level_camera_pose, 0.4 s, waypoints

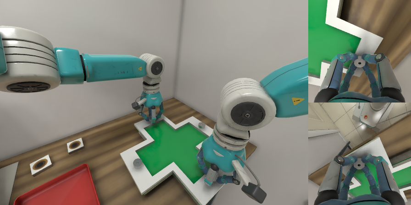R 148 325 182, 0 100 0, -74 0 67, 19, tips 0 -17 122, 15 0 121, 0 16 122, -17 0 123. L -10 327 412, 0 100 0, -98 0 -20, 19, tips 0 16 122, 16 0 122, 0 -16 123, -16 0 122. Base. Head 22 31. Camera 398, 0 52 85, 100 0 0
R537581296500600500426500567019t500500500i500500500m500500500r500500500 L497582353500600500402500480019t500500500i500500500m500500500r500500500 B500500500 E500500

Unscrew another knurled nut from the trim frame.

R537580296500600500427500568004t500511494i486500493m500484491r519500490 L497581353500600500402500479004t500491495i484501492m500517490r515501493
